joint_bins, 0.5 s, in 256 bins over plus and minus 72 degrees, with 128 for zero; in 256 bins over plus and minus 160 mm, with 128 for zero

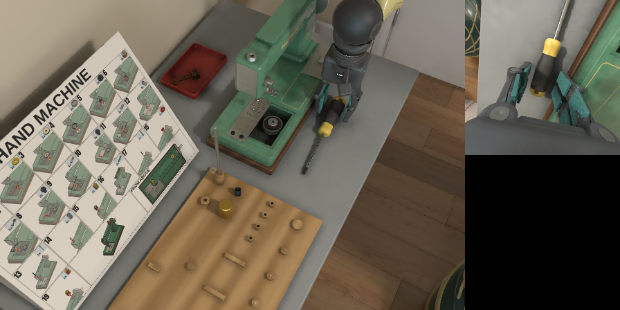R joints 105 39 67 106 98 74 -17, 722 -121 35, 0 0 -100, 99 -16 0, 50. Torso joints 528. Base. Camera 727 605 840, 17 -54 -82, -96 -29 -1

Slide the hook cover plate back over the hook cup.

139 138 128 145 103 123 183 108 128 128 128 128
